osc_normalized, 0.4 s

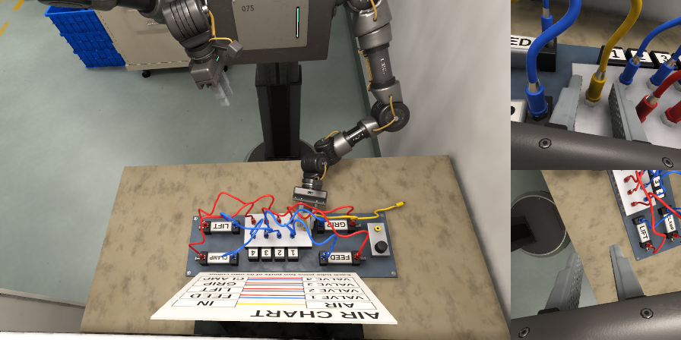R 421 -109 493, 11 21 -97, 99 -12 9, 30. L 611 99 71, 91 -17 -38, -18 -98 0, 30. Base. Camera 948 52 1048, -49 -12 -87, -5 99 -11

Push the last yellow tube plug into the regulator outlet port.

[0.000, 0.000, 0.000, 0.000, 0.000, 0.000, 0.46, -0.118, 0.028, 0.035, 0.000, 0.000, 0.000, 0.60, 0.000, 0.000, 0.000]
